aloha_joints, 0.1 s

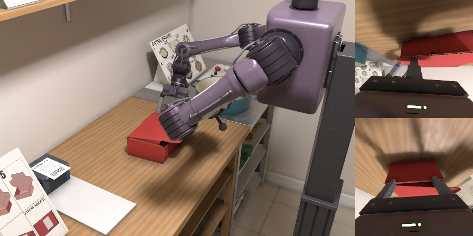R joints 59 31 -71 49 -70 12 6, 561 -164 88, -4 55 -84, -100 -8 0, 100. L joints 49 18 -101 100 3 -71 85, 436 -96 118, 68 -20 -70, 29 96 1, 0. Torso joints 909. Base. Camera -135 1123 885, 40 -78 -49, -88 -47 2
[0.847, 0.307, -1.759, 1.752, 0.060, -1.233, 1.478, 0.00, 1.028, 0.545, -1.240, 0.864, -1.218, 0.215, 0.097, 0.91, 0.909, 0.000, 0.000, 0.000]

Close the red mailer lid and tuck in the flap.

[0.854, 0.280, -1.805, 1.692, 0.066, -1.191, 1.515, 0.00, 1.017, 0.544, -1.244, 0.869, -1.197, 0.197, 0.098, 0.91, 0.907, 0.000, 0.000, 0.000]
